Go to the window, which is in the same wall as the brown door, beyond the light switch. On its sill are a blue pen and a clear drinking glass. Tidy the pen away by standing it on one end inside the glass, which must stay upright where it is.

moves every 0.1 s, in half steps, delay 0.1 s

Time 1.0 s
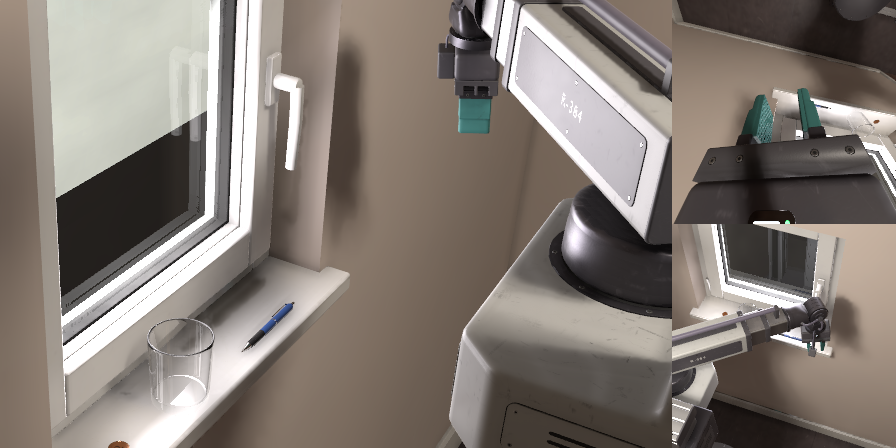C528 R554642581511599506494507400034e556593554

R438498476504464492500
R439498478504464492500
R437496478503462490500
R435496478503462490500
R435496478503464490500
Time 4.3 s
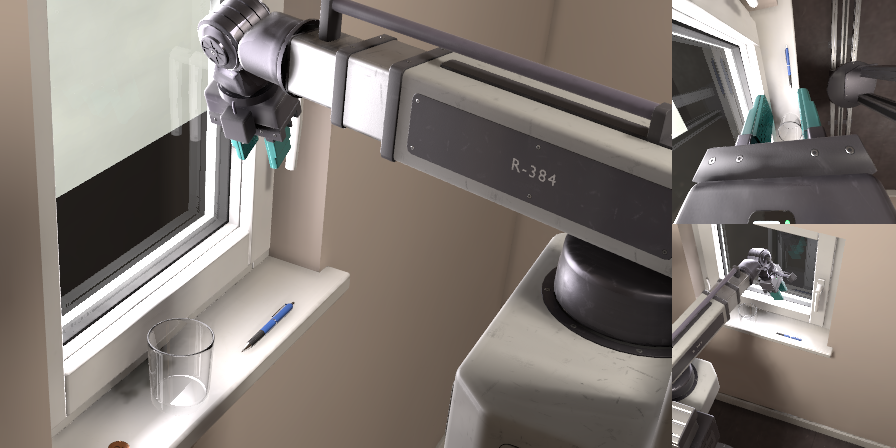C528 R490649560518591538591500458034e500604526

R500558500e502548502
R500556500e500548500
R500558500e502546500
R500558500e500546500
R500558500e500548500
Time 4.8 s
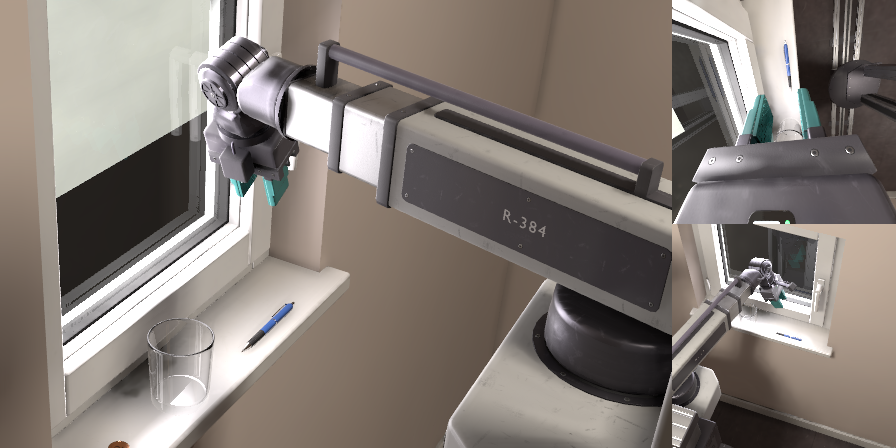C528 R490661560517591537591500458034e501617526

R500558500e500548500
R500558500e500546500
R500558500e500548500
R500558500e500546500
R500558500e500548500
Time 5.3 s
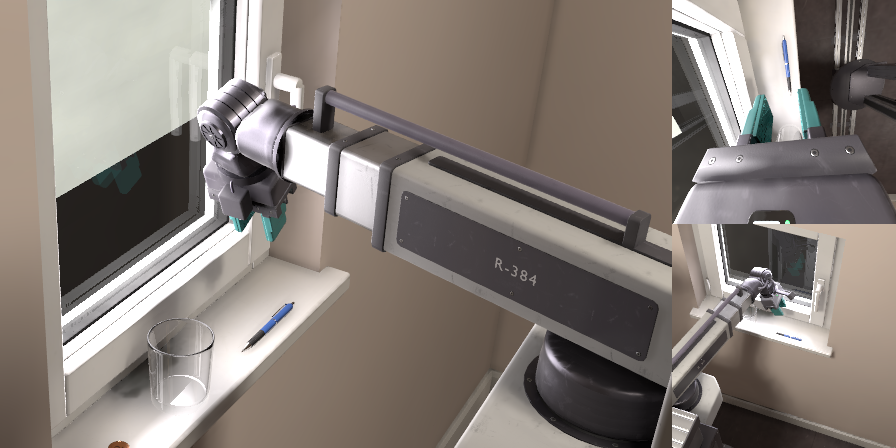C528 R490674560517591537591500458034e501629526

R500558500e500548500
R500558500e500548500
R500560500e500546500
R500558500e500548500
R500558500e500548500
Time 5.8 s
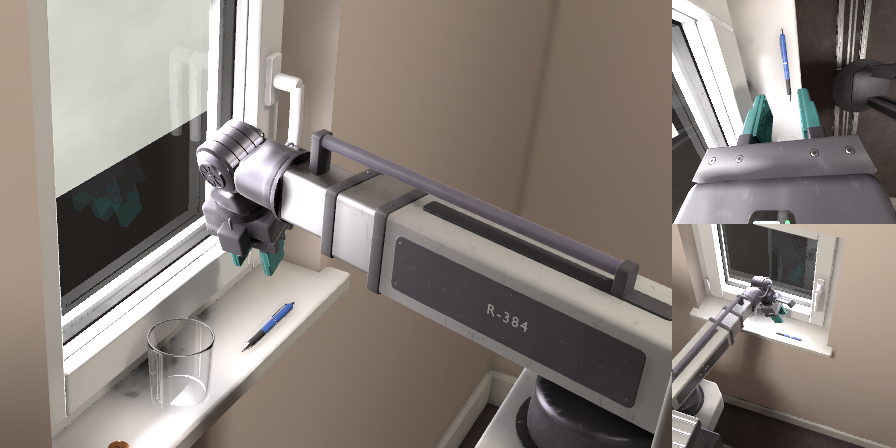C528 R490688560517591537591500458034e501644526

R500558500e500546500
R500556500e500546500
R500558500e500548500
R500558500e500546500
R500558500e500548500
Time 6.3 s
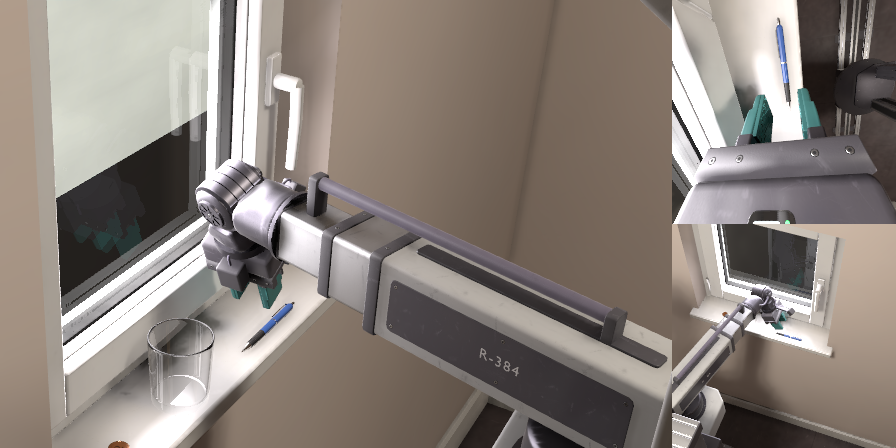C528 R490699560517591537591500458034e501654526

R500554500e500548498
R500546500e500548494
R500534500e500536496
R500520500e500522498
R500508500e500508498
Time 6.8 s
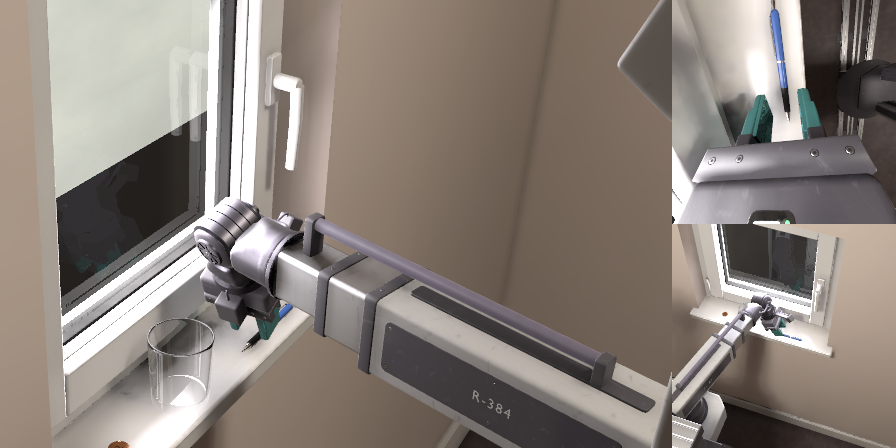C528 R490710560518591538591500458034e500666525

hold
hold
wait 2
R500502500
R500504500
R500508500
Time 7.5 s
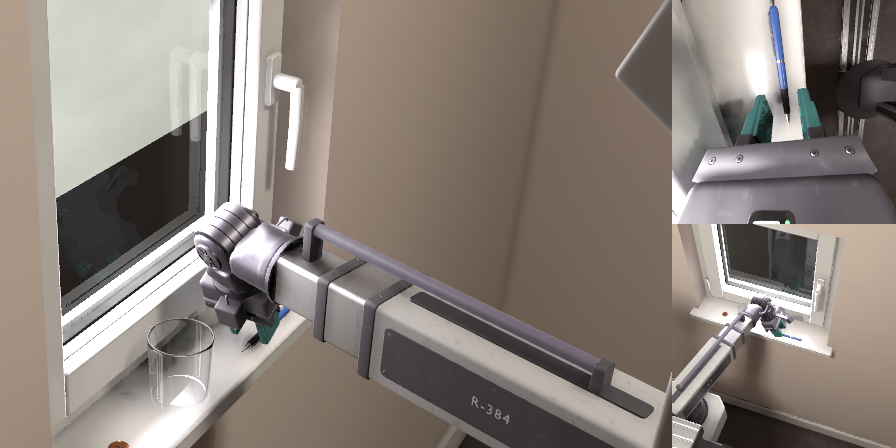C528 R490712560518591538591500458034e500668525

R500508500
R500510500
R500508500
R500510500
R500508500
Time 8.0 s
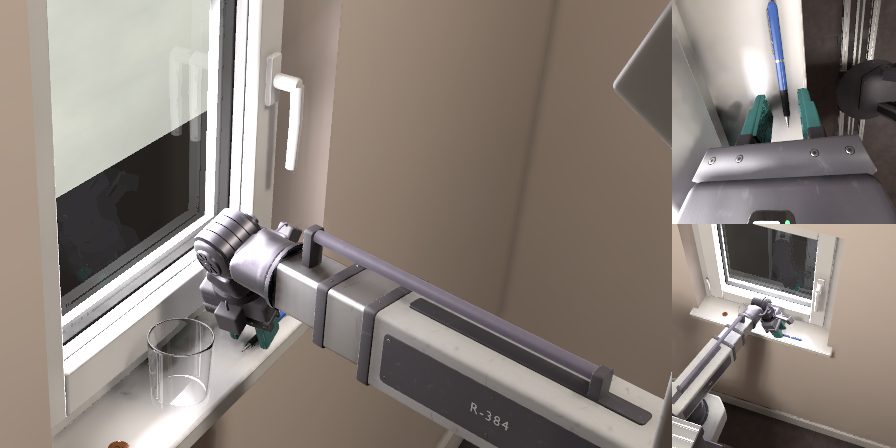C528 R490714560518591538591500458034e500669525

R500508500
R500506500
hold
R500500500
hold
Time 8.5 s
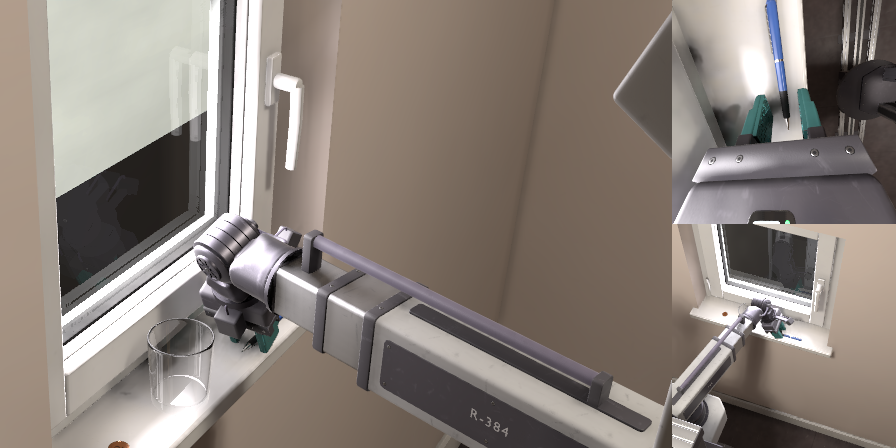C528 R490715560518591538591500458033e500671526

hold
hold
hold
R502500502502504500493
R504498502502506498473
hold
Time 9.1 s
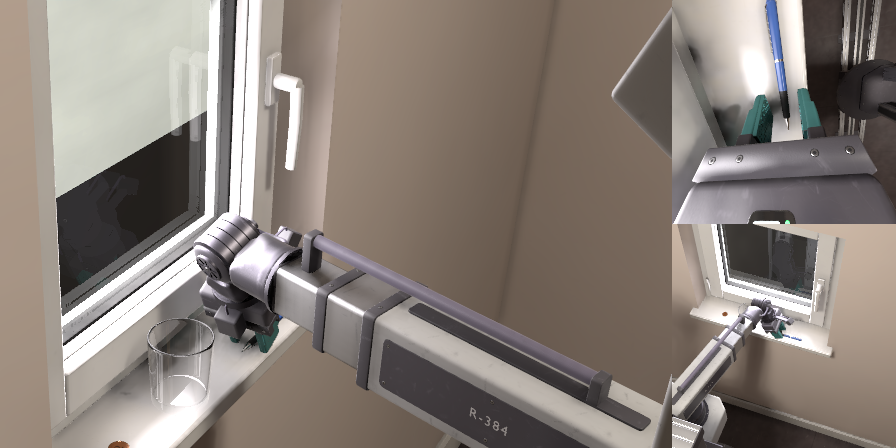C528 R490715560518591538590500457033e500671525

hold
hold
hold
hold
hold
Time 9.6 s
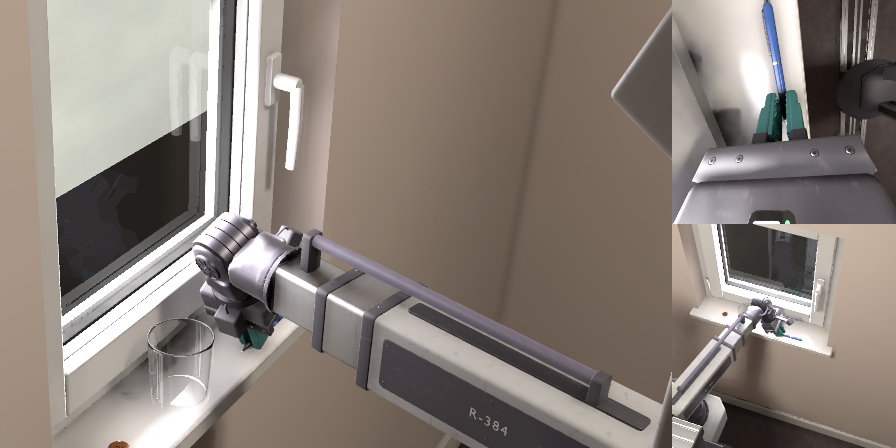C528 R491715561520590538590500456009e500671526

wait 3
R500496502
R500482502e500482500
R500464500e500466500
R500450500e500454498
R500448500e500452498
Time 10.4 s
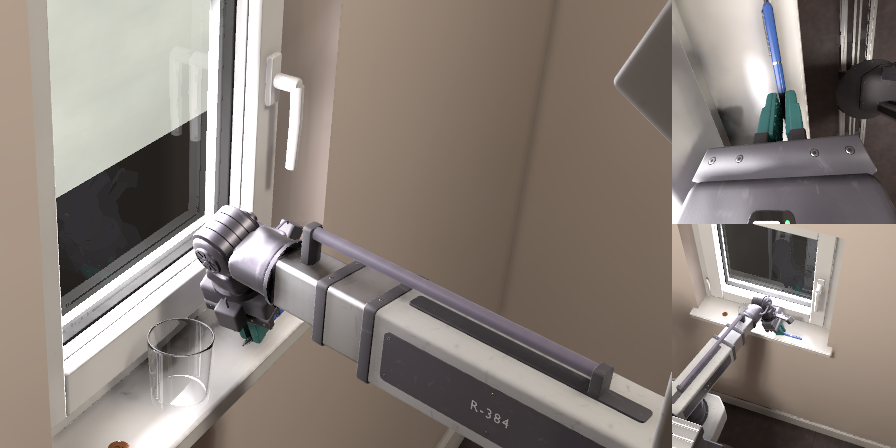C528 R491711561520590538590500456008e500667526

R500454500e500454500
R500466500e502466500
hold
hold
hold
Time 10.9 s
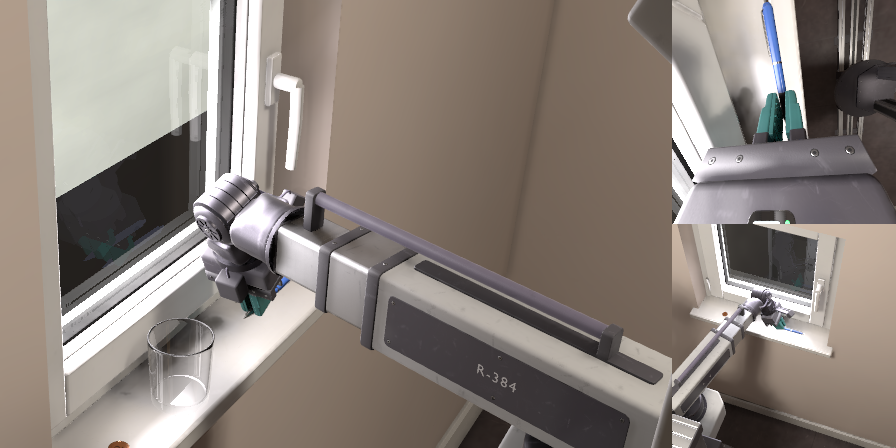C528 R491701561520590538590500456008e500658526

hold
R496500500502500506500
R492500502505500512500
R486500505507500524500
R482500505508500534500
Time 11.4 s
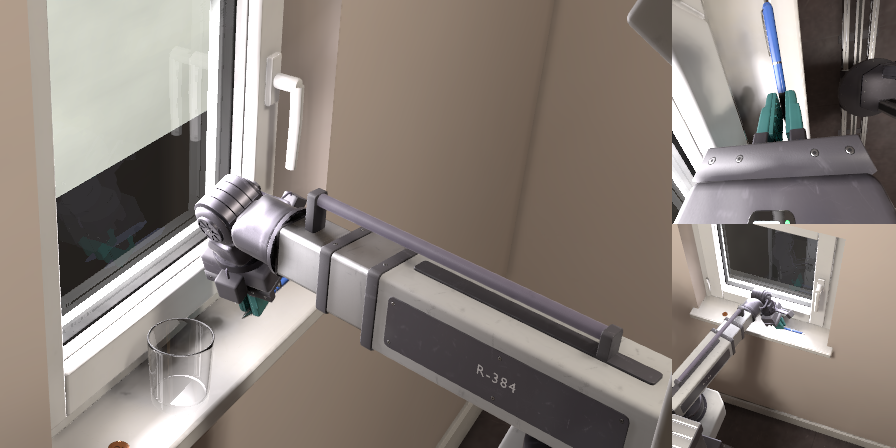C528 R490702561515590540589505456008e502658525

R478500503505500546500
R476496501501498552500
R480492499495496554500
R484490497487494553500
R490488493481492551500
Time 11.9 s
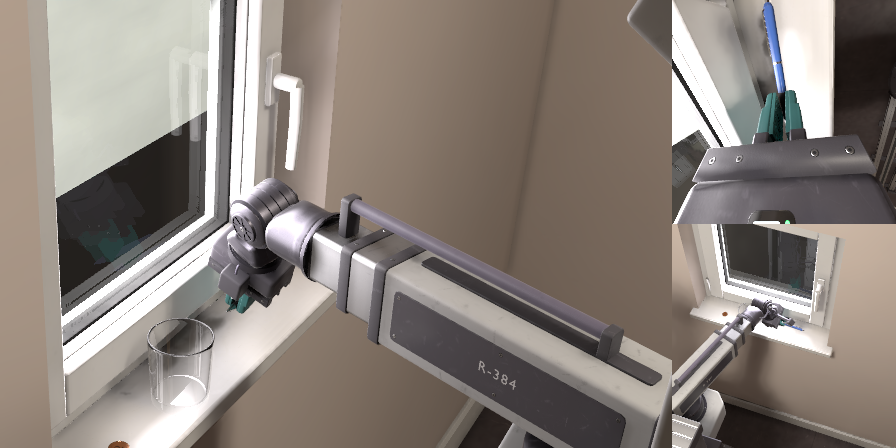C528 R485701562481589541582537456008e511658524

R491484488475492550500
R495480484469490548500
R499476484467488544500
R501472482464486540500
R503466480460486538500
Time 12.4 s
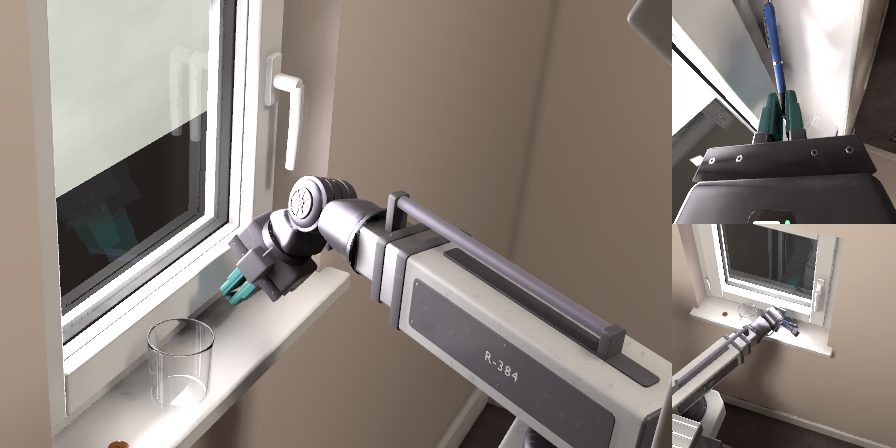C528 R483697559444580519565557450008e525658530

R505462480458486535500
R507458480456484533500
R507454480456484531500
R507448480454482529500
R507444480451482527500
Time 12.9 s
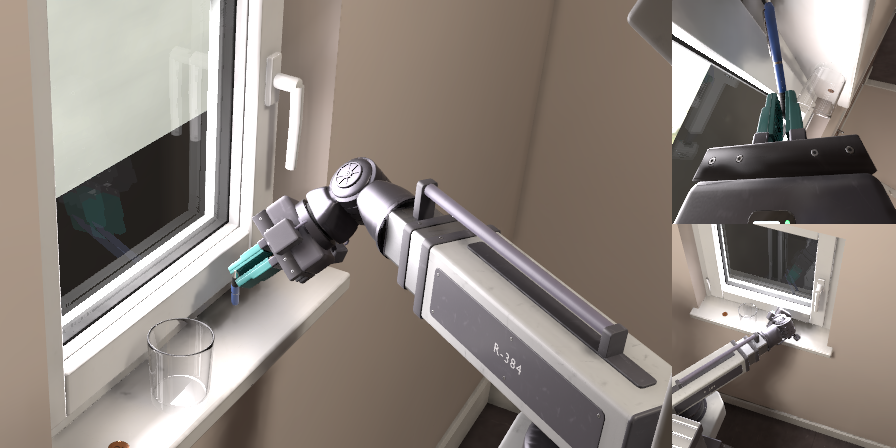C528 R484688554423561485555554437008e534658539

R507442480451482523500
R503440478451480521500
R499440476451476517500
R488444473451474511500
R480448469450472505500
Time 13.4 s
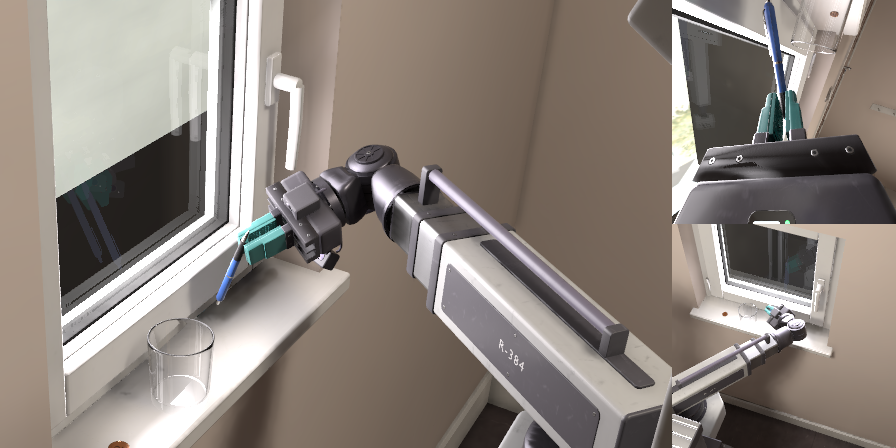C528 R485674548419533452558536427008e535658549

R470458462456470499500
R463468456463470492500
R461482456471474488500
R466490462481478487500
R474496471489484491500
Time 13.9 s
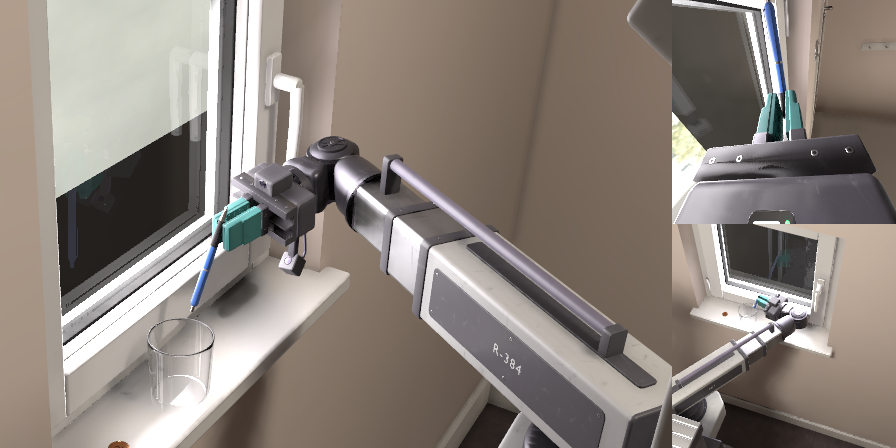C528 R478665538434515427575508434008e523658553

R483500481494490494500
R491500490
R498500498498498498500
hold
hold
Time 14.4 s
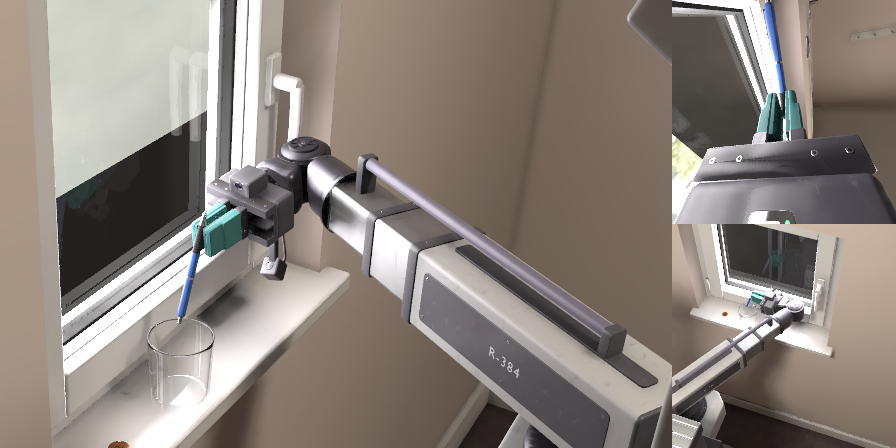C528 R474664534441514421580500440008e516658552

hold
R498508496504500498500
R493516490508500496500
R487532483515500489500
R483546477523500485500
R480554473527500480500
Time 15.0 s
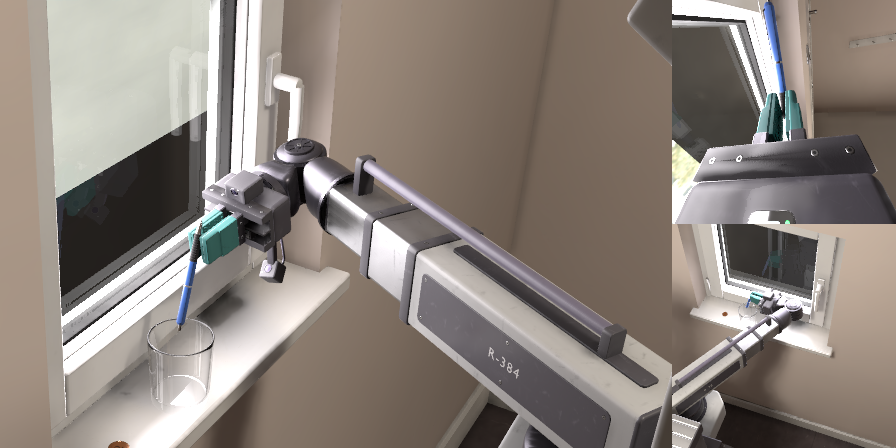C528 R473668532441520422580500440008e515658550

R480554473527500480500
R480554473527500480500
R480552473527502480500
R483546475523502483500
R485538479521500485500
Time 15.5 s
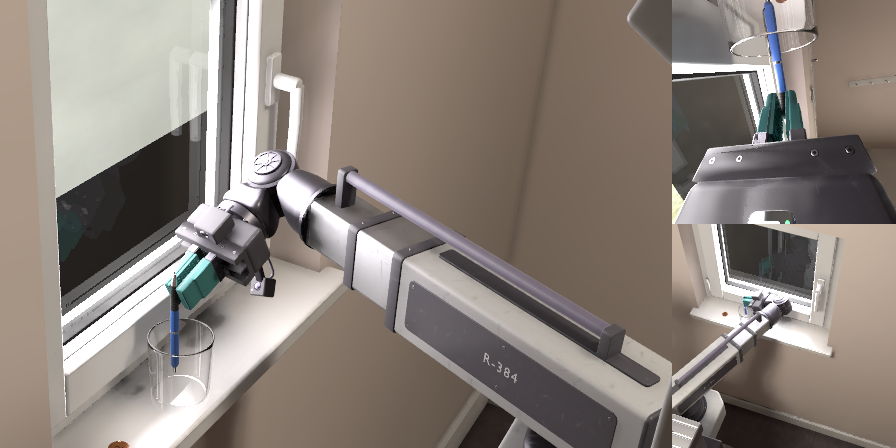C528 R467682525447549430580501440008e508658539

R487530485517500487500
R489522489513500489500
R494516492510500493500
R496510494506500496500
hold
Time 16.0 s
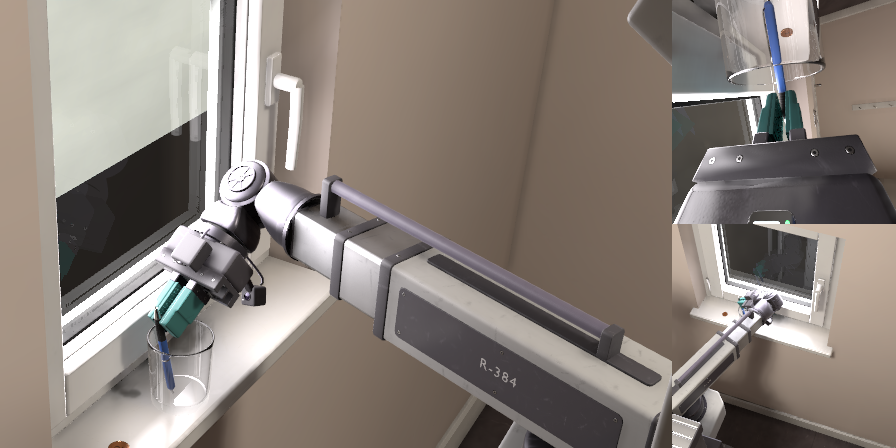C528 R464688522452561437580501440008e505658534

hold
hold
R500504498502500498500
R500506498504500498516
hold
hold
